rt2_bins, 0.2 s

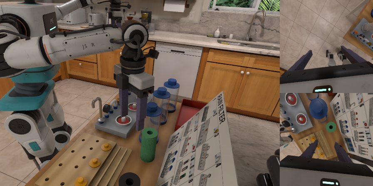R 483 -512 200, 2 2 -100, 49 -87 -1, 73. L 460 252 295, 0 0 -100, 21 -98 0, 128. Base. Camera 422 -960 536, 16 87 -47, 99 -15 5

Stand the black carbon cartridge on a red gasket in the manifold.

0 122 99 120 128 128 98 109 128 128 128 128 128 128 0 128 128 128
